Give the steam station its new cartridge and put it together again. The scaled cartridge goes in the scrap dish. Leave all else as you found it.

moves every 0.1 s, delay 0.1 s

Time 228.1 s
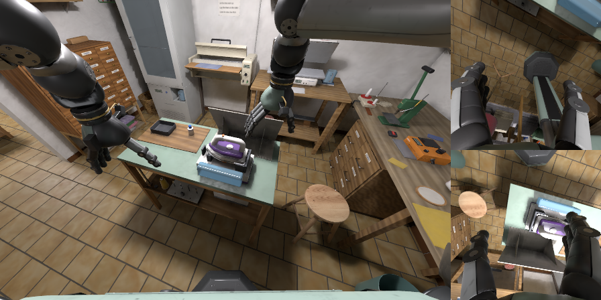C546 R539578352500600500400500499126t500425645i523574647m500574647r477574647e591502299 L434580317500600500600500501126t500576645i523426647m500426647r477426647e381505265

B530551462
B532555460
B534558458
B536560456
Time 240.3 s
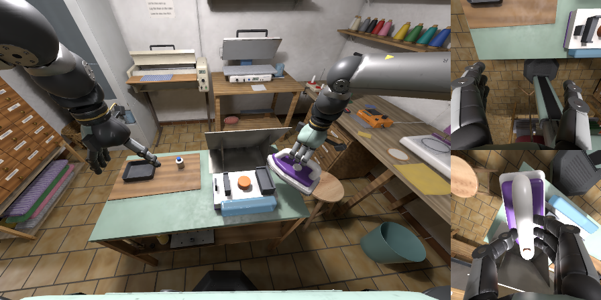C546 R575607346500600500427500432022t500479644i523519647m500519646r477519647e617514288 L434580316500600500600500501126t500576645i523426647m500426647r477426647e378505267

R520495498500512500500e507503494
R516495498500510499500e505501495
R512495498500507499500e503501497
R508495498500505500500e502501498
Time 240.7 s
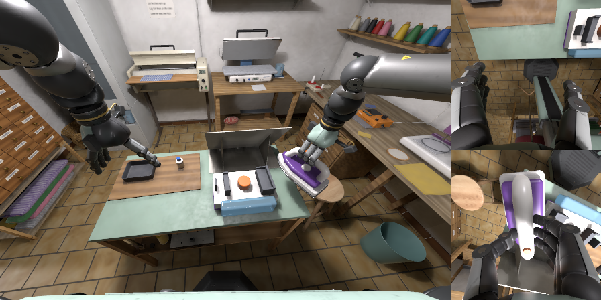C546 R584607346500600500416500446022t500479644i523519647m500519647r477519647e621516284 L434580316500600500600500501126t500576645i523426647m500426647r477426647e378505267

R504495499
hold
R499496498
hold
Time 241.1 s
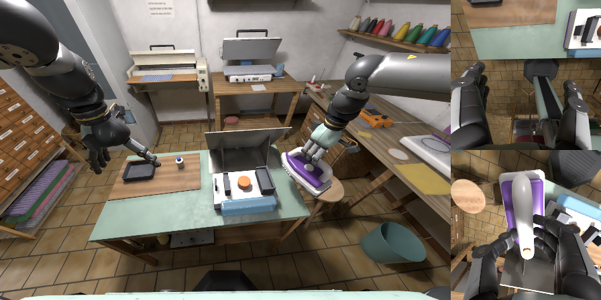C546 R585606346500600500415500448022t500479644i523519647m500519647r477519647e622516284 L434580316500600500600500501126t500576645i523426647m500426647r477426647e378505267

hold
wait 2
R498495498
hold
hold
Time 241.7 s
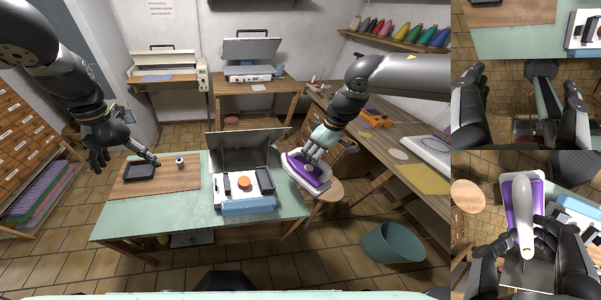C546 R585606346500600500415500448022t500479644i523519647m500519647r477519647e622516284 L434580316500600500600500501126t500576645i523426647m500426647r477426647e378505267

R499496499
hold
Rt500529486i500482493m500482493r500482493 L505500500500498500500t500496500i500504500m500504500r500504500
L515500504500494500500t500493500i500507500m500507500r500507500e515487508
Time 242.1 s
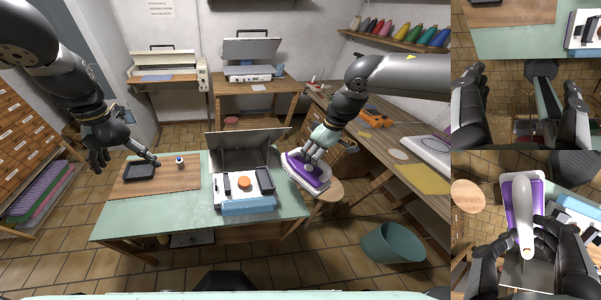C546 R585606346500600500415500448022t500479644i523519647m500519646r477519647e622516284 L435580317500600500600500503126t500575645i523427647m500427647r477427647e379504268

L526500507500489500500t500490500i500510500m500510500r500510500e525477510
L534500510501485500500t500489500i500510500m500510500r500510500e531477515
R500496498 L540502512501483500500t500491500i500510500m500510500r500510500e533484523
L541503513500483500500t500492500i500511500m500511500r500511500e533492528
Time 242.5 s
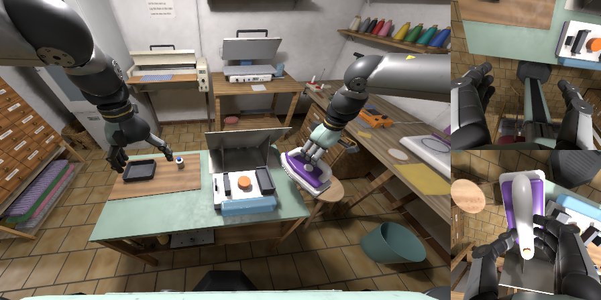C546 R585607346500600500415500448022t500479644i523519647m500519646r477519647e622516284 L446581321499600500598501520109t500564645i523438647m500438647r477438647e388497271

L541504513500483499500t500494500i500511500m500511500r500511500e533496529
L540505512500483499500t500494500i500510500m500510500r500510500e532499527
L539506512501483499500t500494500i500504500m500504500r500504500e533501527
L540508512501482499500t500493499i500503500m500503500r500503500e534504526
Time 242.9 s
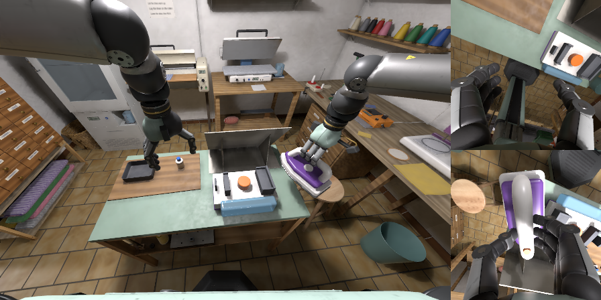C546 R585607345500600500415500448022t500479644i523519647m500519646r477519647e622516283 L467584328499600500588501547088t500556646i523451647m500451647r477451647e406494286

L540509511501482499500t500498500
L540511511500483500500t500490501i500508500m500508500r500508500
L540513512500483500500t500500499i500501500m500501500r500501500
L538515512501483499500t500497499
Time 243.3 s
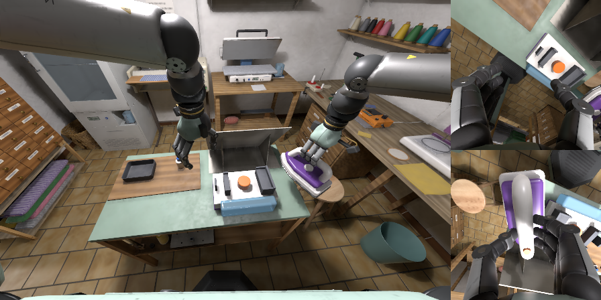C546 R585606345500600500415500448022t500479644i523519647m500519646r477519647e622516284 L482588333499600499575501566079t500551646i523454647m500454647r477454647e418496294

L537517512501483499500t500499499
L535520511501484500500
L534522511501485500500
L534524510501485499500
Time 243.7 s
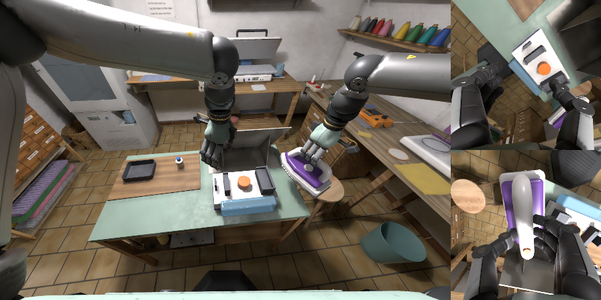C546 R584606345500600500415500448022t500479644i523519647m500519646r477519647e621516283 L499596339499600499556501583080t500550645i523453647m500453647r477453647e433502303

L532526509501485499500
L531529509500485499500
L527532508501487500500e533525510
L523536507501489500500e530526508
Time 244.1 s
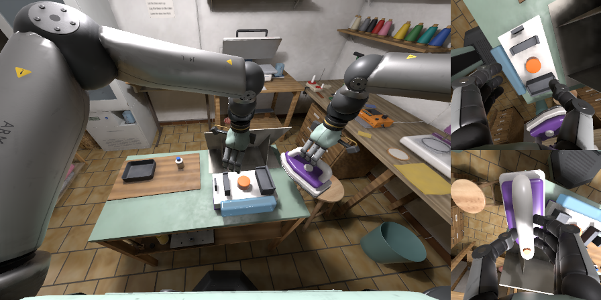C546 R584606345500600500415500448022t500479644i523519647m500519646r477519647e621516283 L513609344499600499536501593079t500549645i523453647m500453647r477453647e448512309

L519539505501491499500e524533510
L514542503501493499500e519535510
L509540502501495500500e514533508
L505536500501496500500e511529506
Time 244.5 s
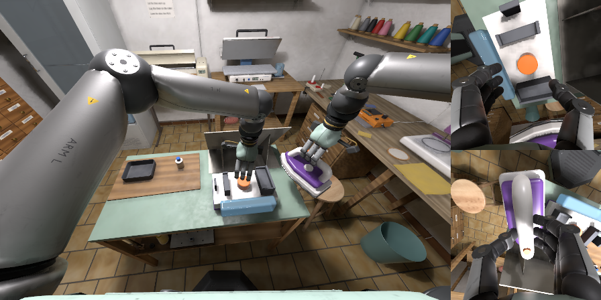C546 R584606345500600500415500448022t500479644i523519647m500519646r477519647e621516283 L522628346499600500523501597079t500549645i523453647m500453647r477453647e460528314

L502530499e508523504
L501520499500499499500e507515502
L500511498
L499504498
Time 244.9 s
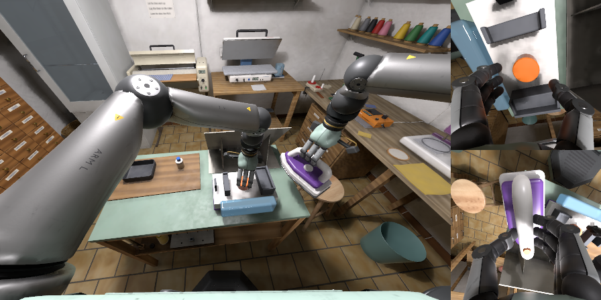C546 R584607345500600500415500448022t500479644i523519647m500519646r477519647e621516283 L523639347500600499521501598079t500549645i523453647m500453647r477453647e462535315

L498500499501500500500
hold
hold
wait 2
L498498497
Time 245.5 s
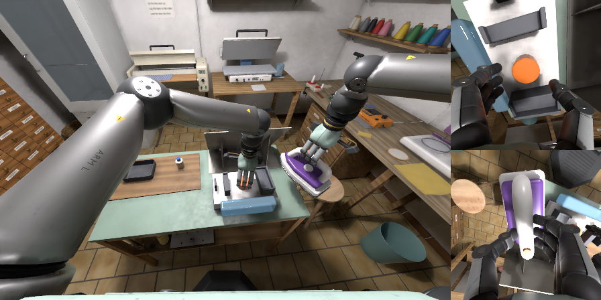C546 R584607345500600500415500448022t500479644i523519647m500519646r477519647e621516283 L523639347500600500521500598079t500549645i523453647m500453647r477453647e462535315

L497497497
hold
hold
hold
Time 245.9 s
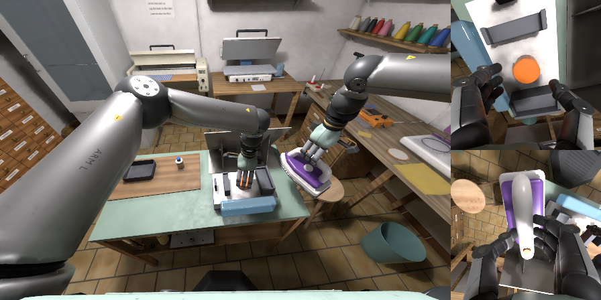C546 R584607345500600500415500448022t500479644i523519647m500519646r477519647e621516283 L523639346500600500521500598079t500549645i523453647m500453647r477453647e462535315

L499504498t500497500i500502500m500502500r500502500
L499509498i500501500m500501500r500501500
L498513498t500487500i500506500m500506500r500506500
L498515499t500498500i500502500m500502500r500502500
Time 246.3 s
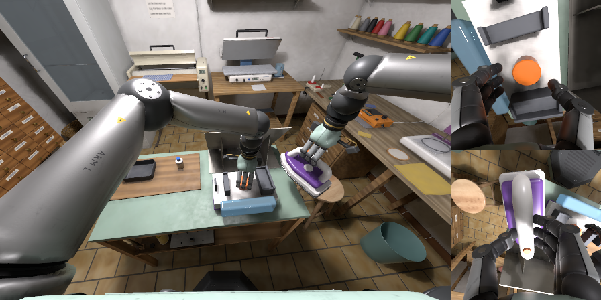C546 R584607345500600500415500448022t500479644i523519647m500519646r477519647e621516283 L523642346499600500521500598076t500547645i523453647m500453647r477453647e462536315

L498516499t500495500i500503500m500503500r500503500
L498515500t500503500i500501500m500501500r500501500
L498514499
L498513498
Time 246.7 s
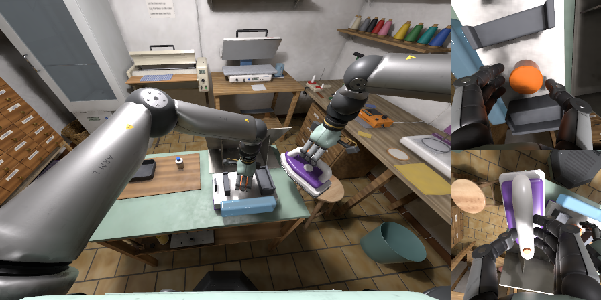C546 R584607345500600500415500448022t500479644i523519647m500519646r477519647e621516283 L522649347499600500521500598069t500543645i523457647m500457647r477457647e463541316

L498509498
L498506498
Rt500528487r500481492
hold
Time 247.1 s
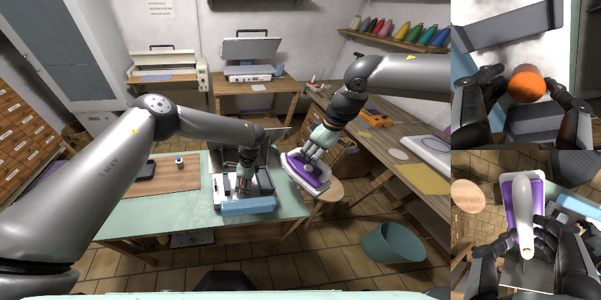C546 R584607345500600500415500448022t500479644i523519647m500519646r477519647e621516283 L522653346500600500521500598071t500545645i523457647m500457647r477457647e463544316

hold
Lt500497500i500503500m500503500r500503500
L499499499t500495500i500505500m500505500r500505500
hold
